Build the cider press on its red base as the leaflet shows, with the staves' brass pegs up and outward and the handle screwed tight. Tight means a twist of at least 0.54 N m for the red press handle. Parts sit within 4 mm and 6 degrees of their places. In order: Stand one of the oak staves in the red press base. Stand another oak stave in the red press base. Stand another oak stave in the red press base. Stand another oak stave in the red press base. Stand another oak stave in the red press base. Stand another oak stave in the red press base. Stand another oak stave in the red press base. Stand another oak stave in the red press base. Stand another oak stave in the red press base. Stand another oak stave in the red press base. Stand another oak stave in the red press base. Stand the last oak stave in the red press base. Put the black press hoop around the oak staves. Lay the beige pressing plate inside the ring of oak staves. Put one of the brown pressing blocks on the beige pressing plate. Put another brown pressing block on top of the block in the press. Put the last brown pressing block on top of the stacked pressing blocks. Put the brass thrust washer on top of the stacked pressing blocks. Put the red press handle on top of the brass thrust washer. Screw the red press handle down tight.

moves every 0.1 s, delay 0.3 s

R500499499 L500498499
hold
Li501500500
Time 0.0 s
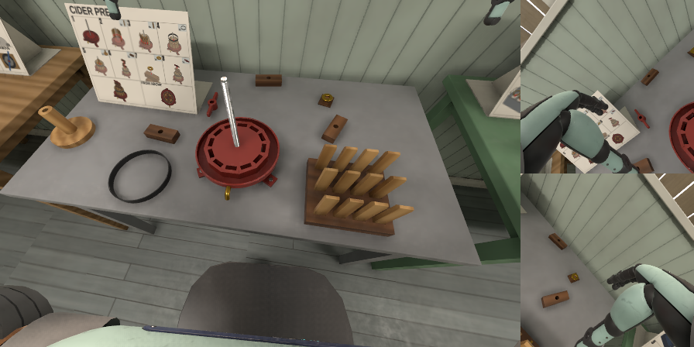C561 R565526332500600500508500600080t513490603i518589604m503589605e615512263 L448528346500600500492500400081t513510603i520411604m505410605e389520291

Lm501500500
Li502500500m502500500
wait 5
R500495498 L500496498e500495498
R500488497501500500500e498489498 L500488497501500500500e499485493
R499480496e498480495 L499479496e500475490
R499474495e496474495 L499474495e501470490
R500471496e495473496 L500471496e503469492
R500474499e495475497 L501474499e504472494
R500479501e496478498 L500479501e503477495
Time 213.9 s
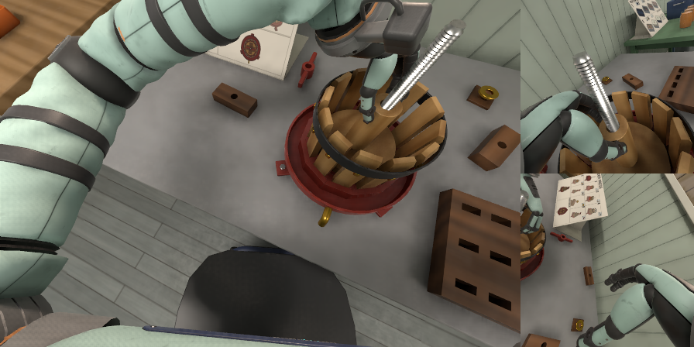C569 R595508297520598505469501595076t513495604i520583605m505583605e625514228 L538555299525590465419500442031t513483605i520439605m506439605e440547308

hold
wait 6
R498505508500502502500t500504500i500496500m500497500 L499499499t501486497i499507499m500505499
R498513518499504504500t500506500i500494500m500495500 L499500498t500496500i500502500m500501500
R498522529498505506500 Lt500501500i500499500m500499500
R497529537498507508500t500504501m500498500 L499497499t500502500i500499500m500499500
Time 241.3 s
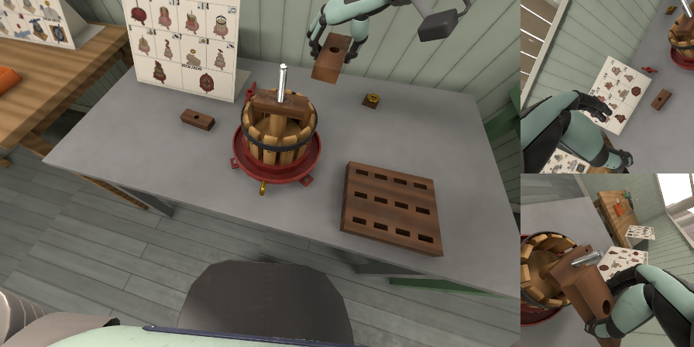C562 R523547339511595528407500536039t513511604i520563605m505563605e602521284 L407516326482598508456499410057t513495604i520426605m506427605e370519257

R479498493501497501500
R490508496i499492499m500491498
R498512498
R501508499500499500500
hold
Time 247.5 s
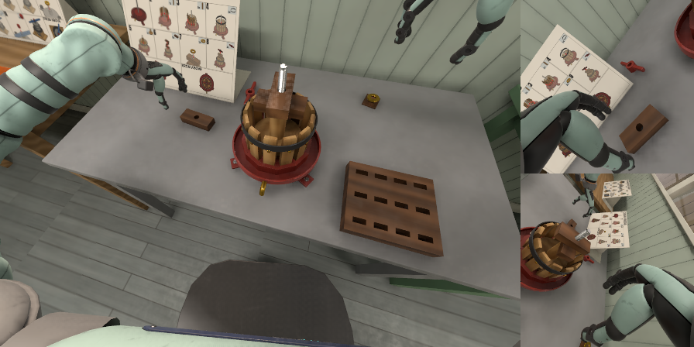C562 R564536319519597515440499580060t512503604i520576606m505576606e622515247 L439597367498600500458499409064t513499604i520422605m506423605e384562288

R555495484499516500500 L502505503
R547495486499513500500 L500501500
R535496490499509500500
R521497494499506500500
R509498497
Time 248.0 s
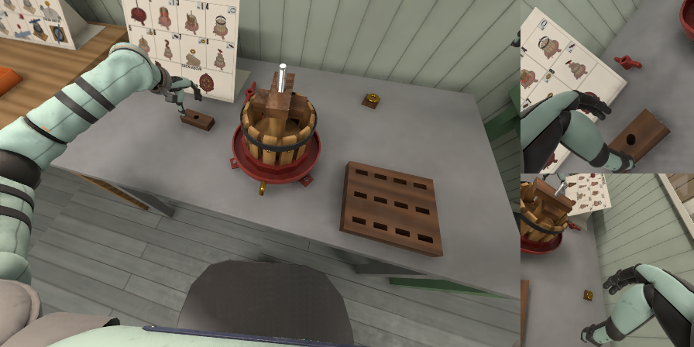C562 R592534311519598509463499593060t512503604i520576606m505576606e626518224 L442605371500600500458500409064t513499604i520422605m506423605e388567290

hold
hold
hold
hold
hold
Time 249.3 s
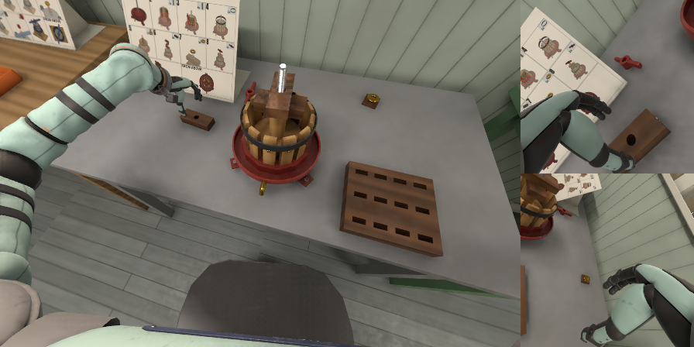C562 R599533309520598506470500595060t512503604i520576606m505576606e626518222 L442605371500600500458500409064t513499604i520422605m506423605e388567290

L499523500499501499500
L499523500
L500521500500500500500
L500516499
L499508499
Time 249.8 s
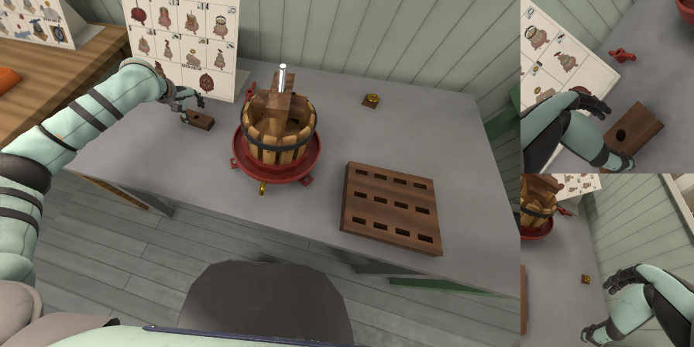C562 R599533309520598506470500595060t512503604i520576606m505576606e626518222 L441617371501600499458499409064t513499604i520422605m506423605e389572289

hold
hold
L500498499501500500500t500498500m500501500
Lt500495500i500504500m500505500
Lt500495500
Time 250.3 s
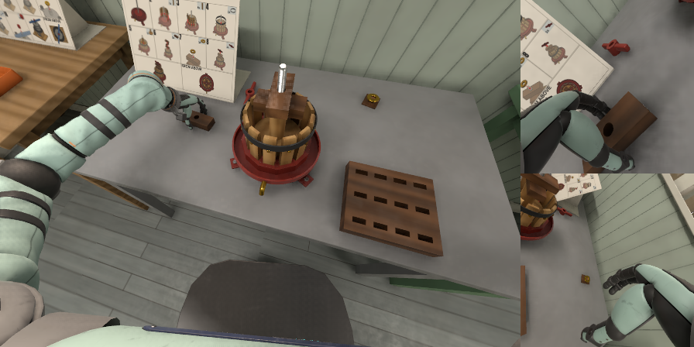C562 R599533309520598506470500595060t512503604i520576606m505576606e626518222 L441620371500600499458499409064t513499604i520422605m506423605e390574289

Lt500495500i500504500m500505500
Lt500495500i500504500m500505500
Lt500495500i500504500m500505500
Lt500495500i500505500m500505500
Lt500496500i500505500m500505500
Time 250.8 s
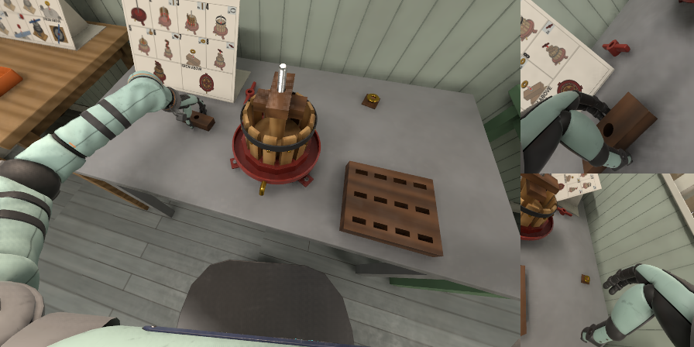C562 R599533309520598506470500595060t512503604i520576606m505576606e626518222 L441620371500600500458500409052t513493604i520427605m506429605e390574289

Lt500496500i500505500m500505500
Lt500496500i500505500m500502500
L500498499t500501500i500505500m500499500
Lt500498500i499501500m500501500
Lt500491499i499503499m500505499
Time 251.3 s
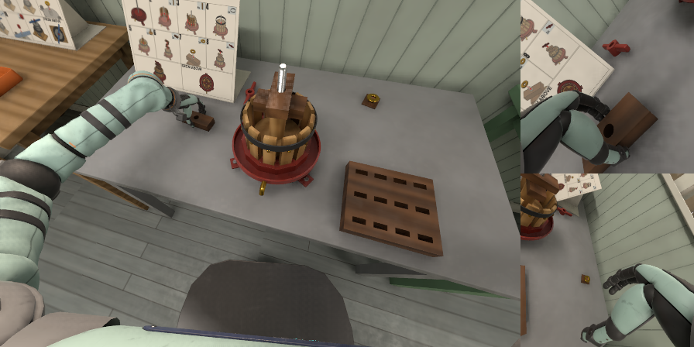C562 R599533309520598506470500595060t512503604i520576606m505576606e626518222 L441620371500600500458500409042t513488605i520434606m506434605e390574289

Lt501484498i499506499m499508499
Lt501483497i499508499m499508498
Lt501483497i499509499m500509498
Lt501483497m500509498
L500496499
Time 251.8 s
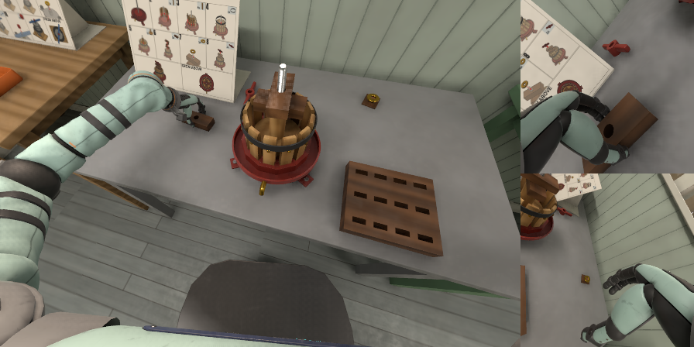C562 R599533309520598506470500595060t512503604i520576606m505576606e626518222 L442620371500600500458500409039t513487604i520435605m505435605e390574289

L500492499500499500500
L500485499
L500476499
L501463498
L504453496500499500500
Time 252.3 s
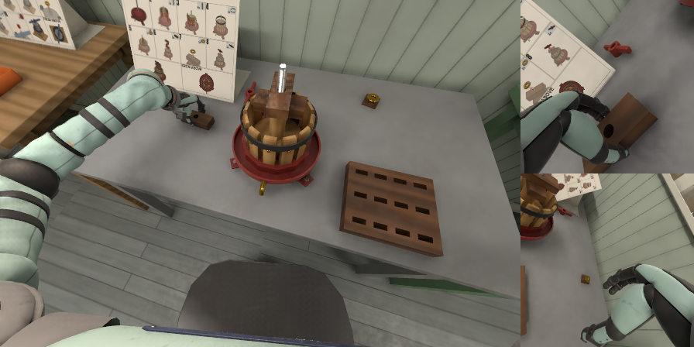C562 R599533309520598506470500595060t512503604i520576606m505576606e626518222 L442617371500600500459500409039t513487605i520435605m505436605e390573289

L509446493500498500500
L515441491500498500500
L522442488500498500500
L529446485500498500500
L534451481499498500500
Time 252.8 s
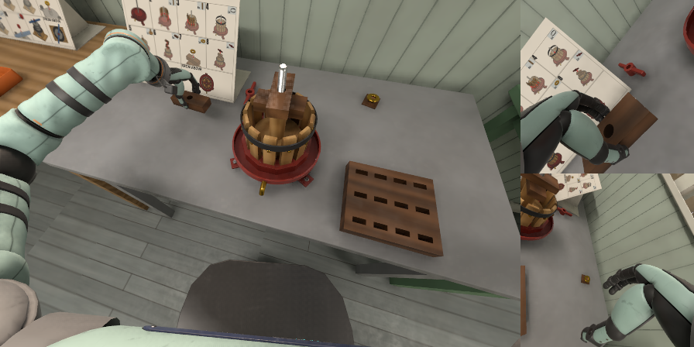C562 R599533309520598506470500595060t512503604i520576606m505576606e626518222 L446592369500600500461500408039t513487605i520435605m505436605e388561292

L538455479499498500500
L541459477500498500500
L543462477500498500500
L544462476499498500500
L544462475499498499500
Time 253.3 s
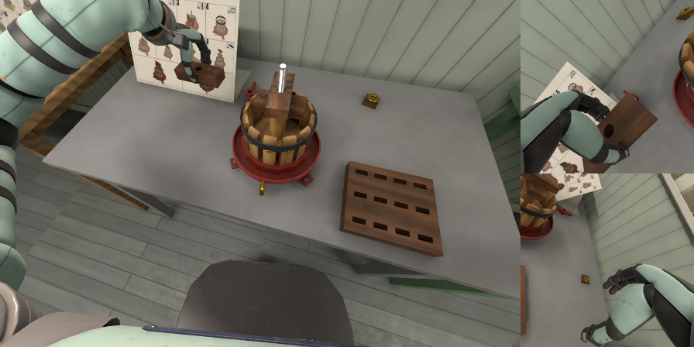C562 R599533309520598506470500595060t512503604i520576606m505576606e626518222 L465567359500600500465500406039t513487605i520435605m505436605e395546300

L543462475500498499500t500483497i500508499
L543462475500498500500
L541464476500498500500e539470508
L539467477
L533475481500499499500
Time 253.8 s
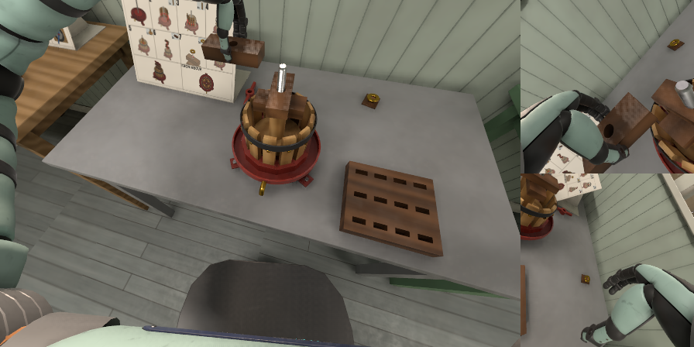C562 R599533309520598506470500595060t512503604i520576606m505576606e625518222 L489547346499600500469500405039t513487605i520435605m505436605e413528307

L525486485
L516503489500499499500
L509516493
L504520497
L500518499
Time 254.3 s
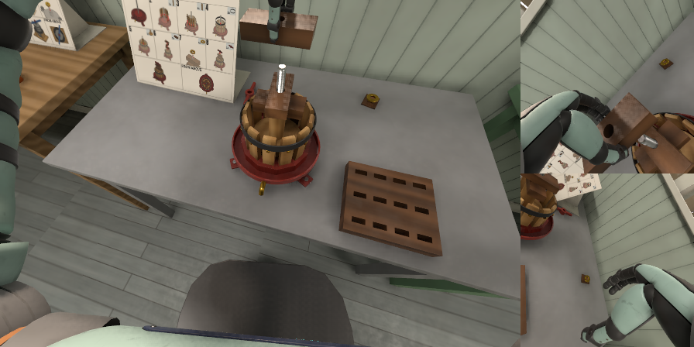C562 R599533309520598506470500595060t512503604i520576606m505576606e625518222 L505538337500600500471500404039t513487604i520435605m505436605e427517309

L499509499
hold
L499499498
hold
hold
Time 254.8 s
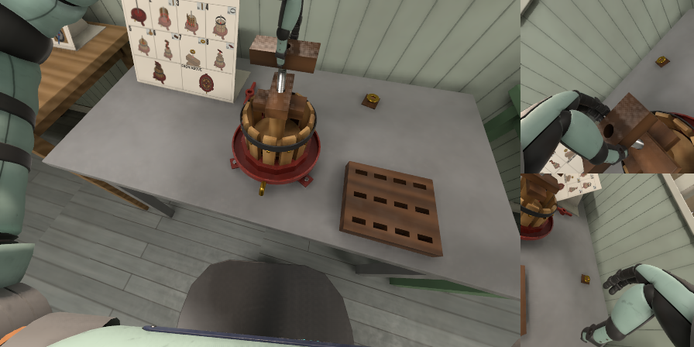C562 R599533309520598506470500595060t512503604i520576606m505576606e625518222 L507546336500600500471500404039t513487604i520435605m505436605e427521310

L498499499501499501500
L498501499
L499501499
L499501499
L498502499
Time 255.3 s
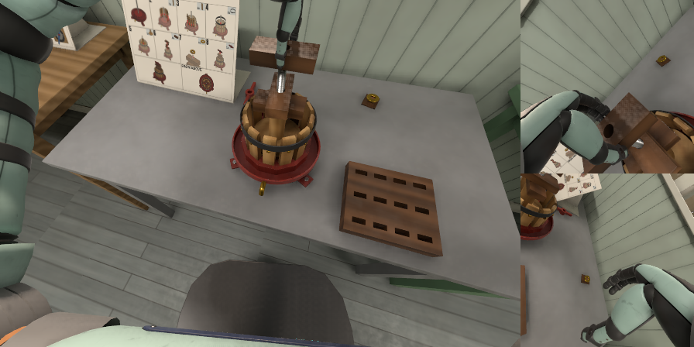C562 R599533309520598506470500595060t512503604i520576606m505576606e625518222 L507547336499600500472500404039t513487604i520435605m505436605e428521310

L498504498
L498504498
L499503499
L499504499
L499504499
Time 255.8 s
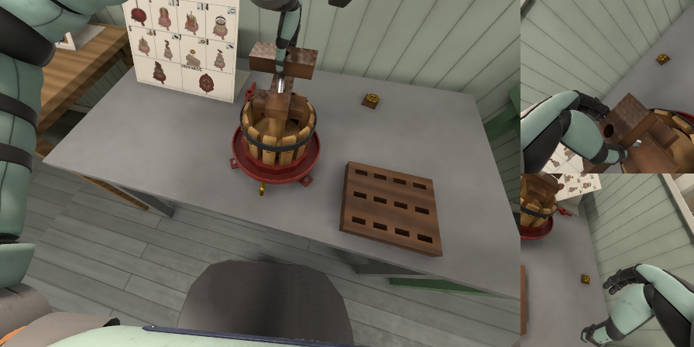C562 R599533309520598506470500595060t512503604i520576606m505576606e625518222 L506549336499600501472500404039t512487604i520435605m505435605e427523310

hold
hold
hold
L499506498
L499514498500501500500e500517504
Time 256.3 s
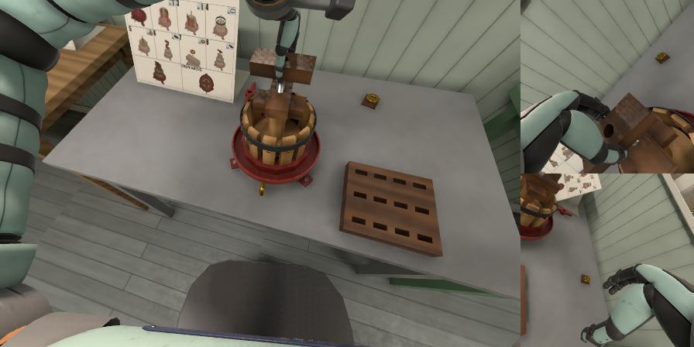C562 R599533309520598506470500595060t512503604i520576606m505576606e625518222 L507551336499600500472500404039t512487604i520435605m505435605e427524310

L499516499e501518504
L499514499e498512502
L499511498
L499509498
L499505499t502483497
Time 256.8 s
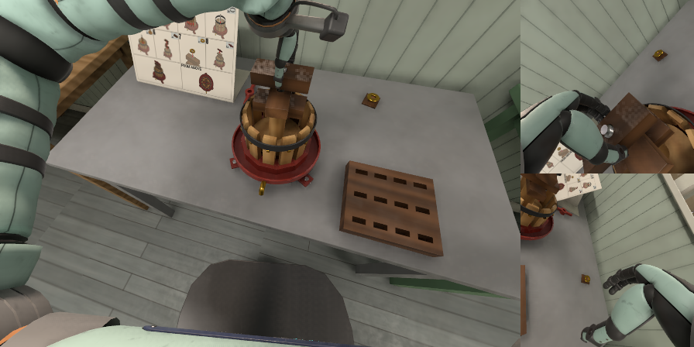C562 R599533309520598506470500595060t512503604i520576606m505576606e625518221 L507558336499600500471500404039t512487604i520435605m505435605e426529311

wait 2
Ri500501500m500499500
Rt500497500i498504500m500489497
Rt500492500i496509500m499471484
Rt500489499i494511498m499466469
Rt500490499i495508498m500473465
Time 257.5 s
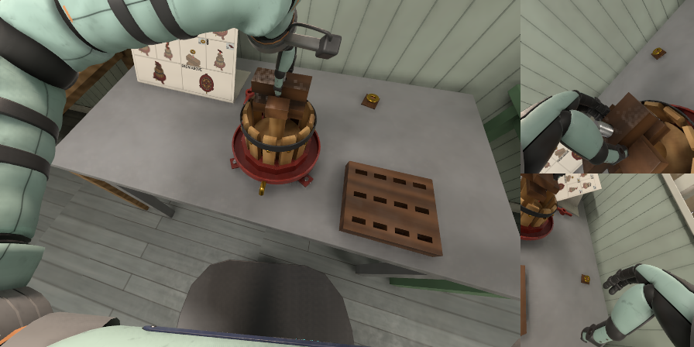C562 R599533309520598506470500595060t512503604i520576606m505575606e625518222 L507560336499600500471500404039t513487604i520435605m505435605e426531312

Rm501488475 L499500499
Rm501496489
Rm501498494
Ri500503499m500500496
hold
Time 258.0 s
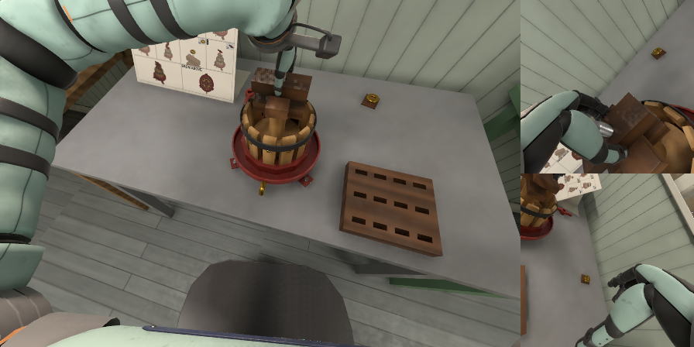C562 R599533309520598506470500595059t512490603i513586605m505537567e625518222 L507560336499600500471500404039t513487604i520435605m505435605e426531312

hold
hold
L499498499
hold
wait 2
R499504507500503501500t501508501i500496501 L499500499t502489499i499505500m500506499
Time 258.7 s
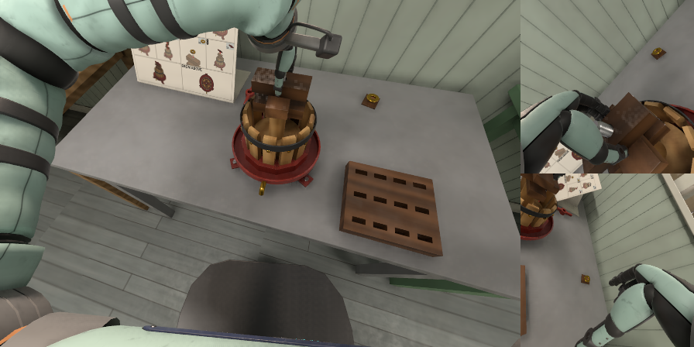C562 R599533309520598506470500595060t512490603i513589604m505537563e625518222 L507560336499600500471500404039t513487604i520436605m505435605e426531312

R498512517499507503500t501514501i500490501 Lt500498500i500501500m500501500
R498522527499511505500t500514501i499488501 Lt500501500i500499500m500499500
R499529534499513506500t500501501i500494501 L499497499t500502500i500499500m500499500
R499533540499515507500t500507500i500494500m500500499 L498487499t500502500i500498500m500498500
R498535543500517508500t500502500i500497500m500499500 L496477498t500502500i500497500m500497500
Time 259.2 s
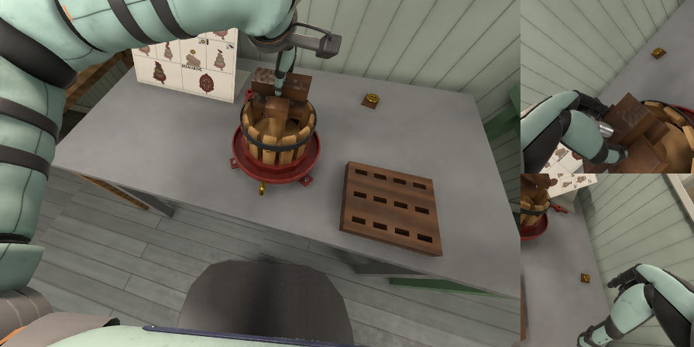C562 R599539316516599503479500598043t513502605i513579606m505537563e626518228 L507560336499600500471500404041t513488605i520434606m506434606e426531312

R498536544501518509500t500500499i500499499 L489474497501501500500t500507500i500493500m500493500
R498536544502518509500t500500499i500499499 L478477496501502501500t500508500i500491500m500492500
R497536544502518508500t500503500i500495500m500500499 L463482495500502502500t500506500
R497536544503518508500t500500499i500499500m500501500 L450487494500502503500
R498536544504518508500t499500500e487516539 L443488493501503503500i500499500e453502482
